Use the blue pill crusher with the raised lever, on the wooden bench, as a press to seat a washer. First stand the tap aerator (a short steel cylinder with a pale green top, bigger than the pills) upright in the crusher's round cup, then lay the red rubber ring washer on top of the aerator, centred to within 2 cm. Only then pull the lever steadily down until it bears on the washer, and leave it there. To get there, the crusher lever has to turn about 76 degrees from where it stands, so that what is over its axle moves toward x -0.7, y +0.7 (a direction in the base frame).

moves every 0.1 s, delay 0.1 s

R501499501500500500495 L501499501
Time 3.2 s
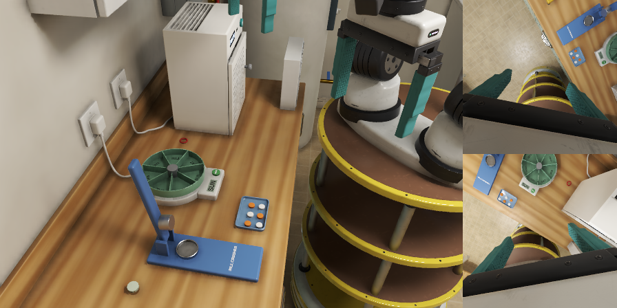C540 R509583455500600500445500584110e581526506 L549584369500600500445500584110e626528410

R499502496500501501500 L503496499
R497507489500502502484 L507492498
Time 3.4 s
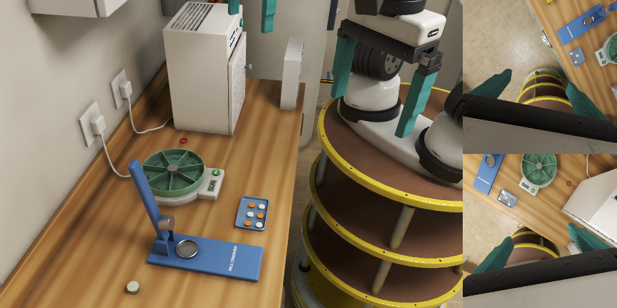C540 R509583455499600500446500584110e581526505 L549583369500600500445500584110e626528410

R493514480500502502500 L512485495
R489519471500503504470 L516479493
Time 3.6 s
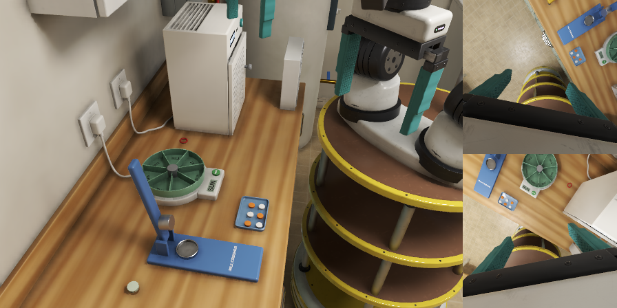C540 R507586450498600500447499585094e579526503 L551580368500600500445500584110e627528410

R485524464499505505500 L518477492
R484526460499506506485 L519477492
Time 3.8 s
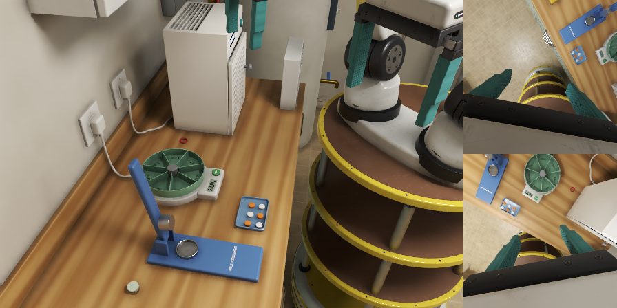C540 R504591443495600500450497587080e575527500 L555575366500600500445500584110e629528410

R483527458499505506500 L515481493
R482528457498505506486 L511486495
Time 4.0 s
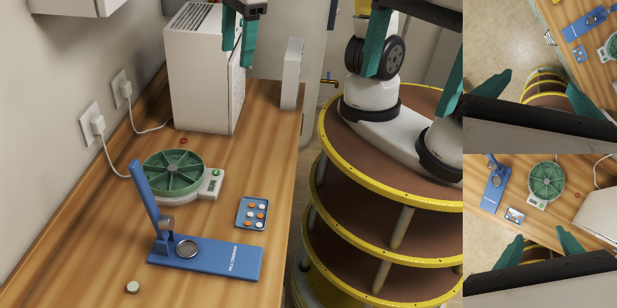C540 R501596436491600500453496588065e573528497 L558571364500600500445500584110e629528410

R482528458498506506500 L507492498
R483528458498506506489 L504496500
